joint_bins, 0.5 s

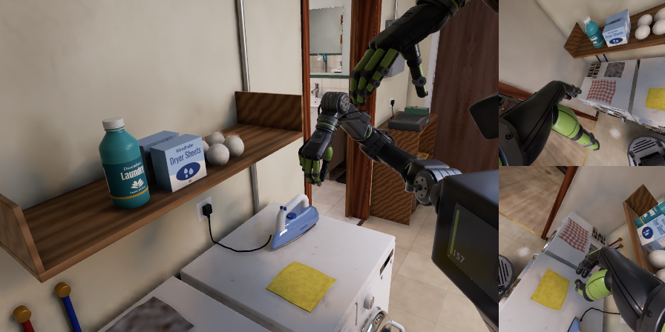R joints 7 89 37 118 116 -92 -3, 318 -346 1224, 0 0 -100, 77 64 0, 9, tips 16 37 122, 23 61 124, 6 61 123, -10 40 64, -21 39 58. L joints 164 0 -91 52 121 -111 58, 293 -40 1517, 0 0 -100, -100 0 0, 96, tips 15 12 123, 21 -106 124, 4 -106 125, -13 -107 122, -28 -104 102. Torso joints 464. Camera 588 509 1644, -8 -92 -38, -99 12 -8

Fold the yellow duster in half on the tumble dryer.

92 57 130 147 72 121 89 68 128 128 128 128 128 128 128 128 128 128 128 128 128 128 128 128 129 128 129 128 128 129 255 128 128 128 128 128 128 128 128 128 128 128 128 128 128 128 129
